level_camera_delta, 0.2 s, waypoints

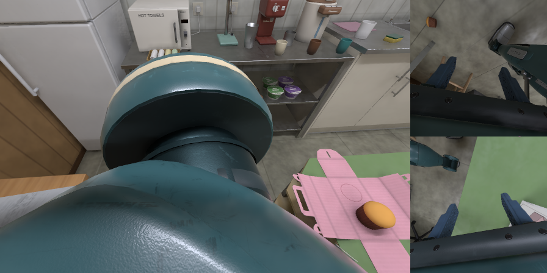R 384 287 -205, -10 99 14, 81 0 59, 77. L -69 829 277, -19 97 -17, 67 1 -74, 76. Base. Head 80 49. Camera 1330, 0 75 66, 100 0 0

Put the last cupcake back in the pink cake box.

R500500500 L500500500500500500500 B502510517
